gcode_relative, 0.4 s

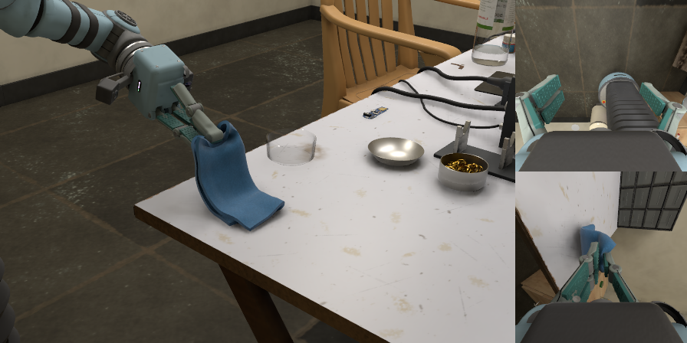R 395 -324 73, -10 -93 -36, -4 -36 93, 6. L 552 212 261, 0 0 -100, 0 -100 0, 120. Camera -106 -857 395, 66 59 -45, 67 -74 0

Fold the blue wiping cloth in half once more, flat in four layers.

T1 G91 G1 X1.9 Y15.1 Z-18.7 A6.0 B-0.5 C0.0 S5.0
